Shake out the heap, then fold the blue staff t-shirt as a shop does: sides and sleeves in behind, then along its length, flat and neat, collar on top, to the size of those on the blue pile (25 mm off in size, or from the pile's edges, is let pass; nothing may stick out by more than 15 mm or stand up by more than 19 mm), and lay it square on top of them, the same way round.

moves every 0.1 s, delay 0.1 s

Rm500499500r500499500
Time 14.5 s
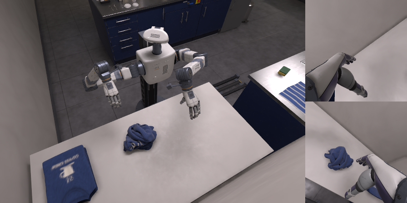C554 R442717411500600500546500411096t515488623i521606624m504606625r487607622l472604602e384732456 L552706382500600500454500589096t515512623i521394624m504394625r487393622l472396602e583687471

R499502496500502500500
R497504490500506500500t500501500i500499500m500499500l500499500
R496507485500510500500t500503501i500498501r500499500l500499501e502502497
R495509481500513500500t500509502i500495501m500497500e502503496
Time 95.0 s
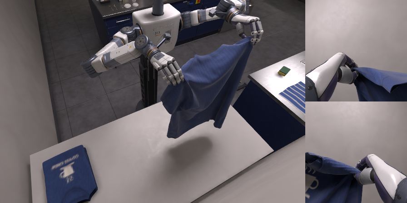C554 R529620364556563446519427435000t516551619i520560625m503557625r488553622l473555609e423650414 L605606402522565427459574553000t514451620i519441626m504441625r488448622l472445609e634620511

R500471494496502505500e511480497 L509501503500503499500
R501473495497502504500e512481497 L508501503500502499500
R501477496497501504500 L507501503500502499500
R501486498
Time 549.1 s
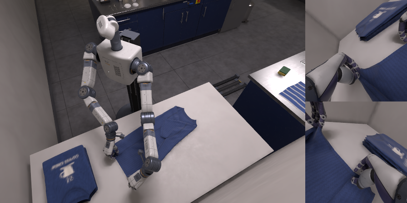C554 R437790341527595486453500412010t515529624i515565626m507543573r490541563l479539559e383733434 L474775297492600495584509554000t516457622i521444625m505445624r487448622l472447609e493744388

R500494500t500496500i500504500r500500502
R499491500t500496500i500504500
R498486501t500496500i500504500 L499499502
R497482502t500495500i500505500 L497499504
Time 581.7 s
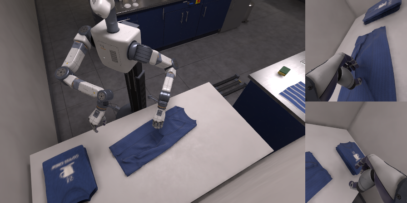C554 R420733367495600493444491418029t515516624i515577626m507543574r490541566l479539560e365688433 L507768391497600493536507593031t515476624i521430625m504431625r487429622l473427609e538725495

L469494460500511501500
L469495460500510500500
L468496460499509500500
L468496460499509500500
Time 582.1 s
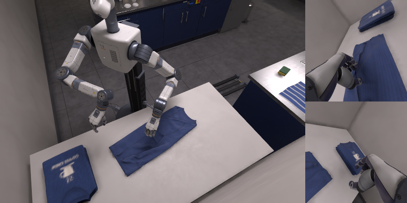C554 R420733367495600493444491418029t515516624i515577626m507543574r490541566l479539560e365688433 L495765375496600494549508587031t515476624i521430625m504431625r487429622l473427609e542730472

L468497461499509500500e490508446
L470497463499509501500e487506450
L471498465500508501500
L473498467500507500500
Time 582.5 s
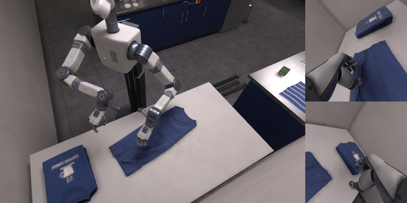C554 R420733366495600493444491418029t515516624i515577626m507543574r490541566l479539560e365688433 L482764359495600493560508580031t515476624i521430625m504431625r487429622l473427609e539734451

L475499471499506500500
L479500475499505500500
L487500485
hold
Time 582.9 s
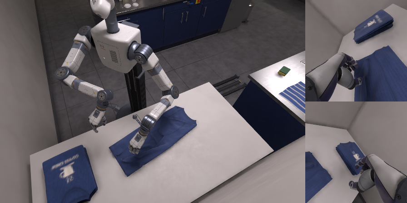C554 R420733366495600493444491418029t515516624i515577626m507543574r490541566l479539560e365688433 L473764346495600494566508574031t515476624i521430625m504431625r487429622l473427609e533734435

hold
hold
hold
hold
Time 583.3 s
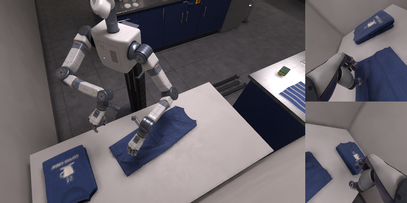C554 R420733367495600493444491418029t515516624i515577626m507543574r490541566l479539560e365688433 L471764345495600494567508574031t515476624i521430625m504431625r487429622l473427609e532734433

Lt500504501i499495501m500503498r500501499
Lt500514502i498483502m500516487r501513493l501506498
L500500500t500526501i496473501m501523470r502526477l505524488
Lt501529498i496475498m502519461r502528456l507533470
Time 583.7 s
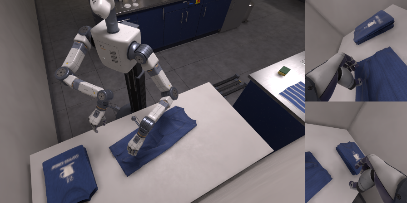C554 R420733366495600493444491418029t515516624i515577626m507543574r490541566l479539560e365688433 L471764345495600493567508574037t514482625i520423627m504437620r488434619l473429609e532734433

Lt501521496i497482496m501508470r503516459l504523460
Li498492497m501502482r501503474l502508465
Lt500504499m501501491r500499489l500500483
Ll501499493
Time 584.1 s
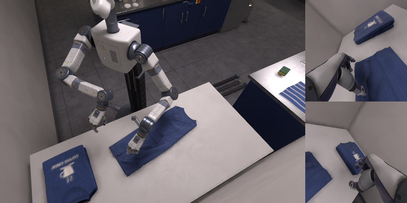C554 R420733367495600493444491418029t515516624i515577626m507543574r490541566l479539560e365688433 L471764345495600493567509574070t515511623i516396624m506456579r490461572l478462567e532734433

Lm500500498r500500497
Ll500500499
hold
L499500499500501500500t500497501i500503501
L495501498501502500500
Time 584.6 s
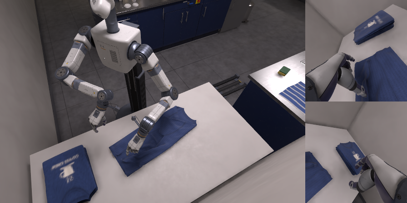C554 R420733367495600493444491418029t515516624i515577626m507543574r490541566l479539560e365688433 L471764345495600493567509574072t515512623i515395624m506456574r491460566l479461560e532734433

L492501496501503499500t500496501i500505502
L490502496501503498500i500507502
L490503495501503498500t500499500i500504501
L490504496502503498500t500498501
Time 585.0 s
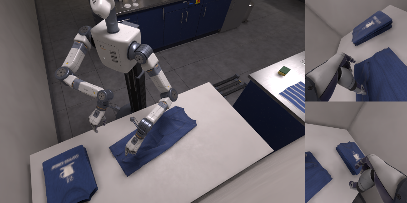C554 R420733366495600493444491418029t515516624i515577626m507543574r490541566l479539560e365688433 L468764344496600495570506571063t515507624i515402626m506456574r491460566l479461560e531733430

L490504496502503499500t500492502i500505501m500500498r499499498l500500498
L490505496501503499500t500495500i500504500m500500501r499500500l501500500
L490506496501503498500t500492499m500500501
L491506496501503498500t500498499r500500501l500500501
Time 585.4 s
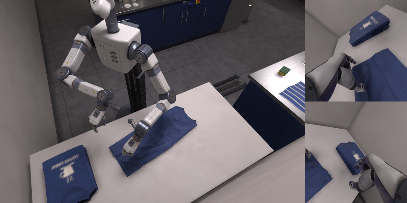C554 R420733367495600493444491418029t515516624i515577626m507543574r490541566l479539560e365688433 L464766342498600497573503568055t515501625i515407626m506456574r490460566l479461559e528733426

L491507496502503498500t500498499i500502499
L491508496502503499500t500496500
L491508496501503499500i500504500
L491508496501503498500t500495500i500505500
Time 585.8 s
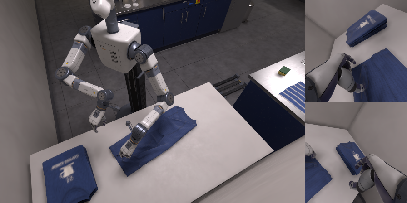C554 R420733367495600493444491418029t515516624i515577626m507543574r490541566l479539560e365688433 L461769340500600500576500565049t516496624i515409625m506456574r490460566l478461560e524733422

L491508496501503498500t500496500i500505500
L491508496501503498500t500496500i500505500
L491509496501503499500t500496500i500505500
L492509496502503499500t500496500i500505500
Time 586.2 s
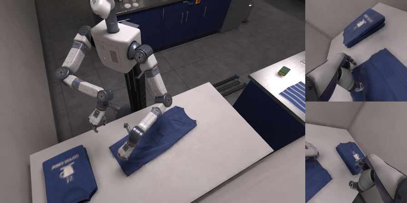C554 R420733367495600493444491418029t515516624i515577626m507543574r490541566l479539560e365688433 L457773339503600501579497562041t516491624i515415625m506456574r490460566l478461560e521734419

L491509496502503499500t500491500i500505500
L491510496501503498500t499496500i499505500
L491510496501502498500t499492500i499505500
L492511496t500497500i500505500
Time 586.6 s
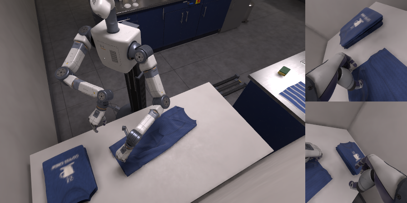C554 R420733367495600493444491418029t515516624i515577626m507543574r490541566l479539560e365688433 L454777337505600504581494558031t515485625i515422625m506456574r490460566l478461560e516733416

L491512495500501500500t500497500i500505500
L491514496t500497500i500505500
L492515496t500496500i500505500
L493515496t500496500i500505500
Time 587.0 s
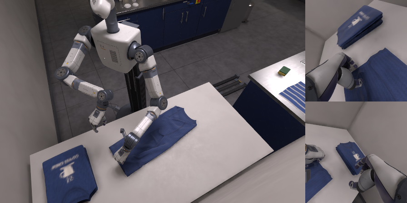C554 R420733367495600493444491418029t515516624i515577626m507543574r490541566l479539560e365688433 L450782335505600504582493557023t515480625i515427625m506456574r490460566l478461560e512734414

L495515498t500495500i500505500
L498514499t500498500i500501500
L500513500t500495499i500505499m500500499r500500499l501500499
L500512500t500499500i500502500m500501500r501500500l501500500
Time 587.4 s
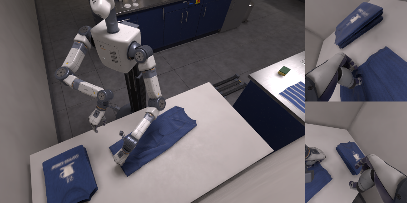C554 R420733366495600493444491418029t515516624i515577626m507543574r490541566l479539560e365688433 L449788334505600504582493557017t515475625i515432626m506456574r490460566l478461560e509735414

L500511501t500494499i500506499m500500499r500500499l500500499
Lt500499500i500499500
Lm500500501r499500500l500499500
Lt500502500m500500501r500500501l500500501
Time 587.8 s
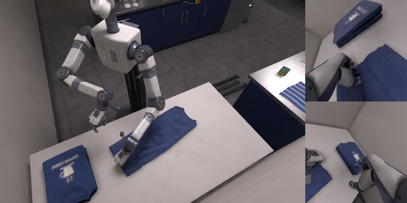C554 R420733366495600493444491418029t515516624i515577626m507543574r490541566l479539560e365688433 L449791334505600504582493557011t515472624i515435625m506456573r490460565l478461559e508736415

hold
Lt500499500i500501500
L500501499t500497500i500502500l501500500
L499503499t501492498i501507498m500500498r500500498l501499498
Lt501487497i502512497m500500497r500500497
Lt501488497i502512497m500500497r500500497l501500497
